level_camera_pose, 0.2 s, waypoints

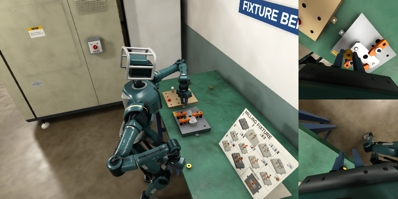R 34 1019 729, -1 100 0, -89 -1 46, 27. L 161 957 1280, 1 100 1, 63 0 -77, 27. Base. Camera 1085, -6 57 82, 99 11 0
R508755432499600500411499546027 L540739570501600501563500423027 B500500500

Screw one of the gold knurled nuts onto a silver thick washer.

L536740560501600500578499438000
